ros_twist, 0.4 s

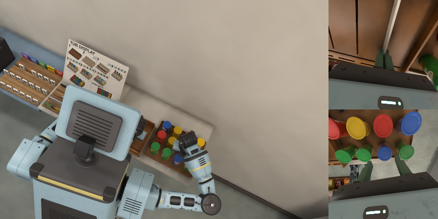R 361 -402 1001, 0 0 -100, 0 -100 0, 63. L 411 -119 891, 3 10 -99, -16 -98 -10, 3. Base. Camera -171 -263 2335, 50 2 -86, 28 -95 14

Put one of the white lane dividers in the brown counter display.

right_twist: {linear: {x: 0.000, y: 0.000, z: 0.000}, angular: {x: 0.00, y: 0.00, z: 0.00}}
right_gripper: {position: 0.063}
left_twist: {linear: {x: 0.006, y: 0.008, z: -0.015}, angular: {x: -0.20, y: 0.05, z: 0.00}}
left_gripper: {position: 0.000}
cmd_vel: {linear: {x: 0.000, y: 0.000}, angular: {z: 0.000}}
